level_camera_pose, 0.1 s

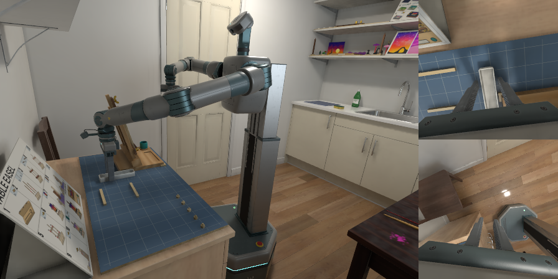R -255 308 1600, 0 100 0, 100 0 4, 30. L -421 495 942, 0 100 0, -52 0 86, 58. Base. Camera 1324, 2 31 95, 100 -5 0
R436577650500600500600500504030 L395624486500600500448500586058 B500500500

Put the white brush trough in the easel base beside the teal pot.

L395624485500600500448500586029
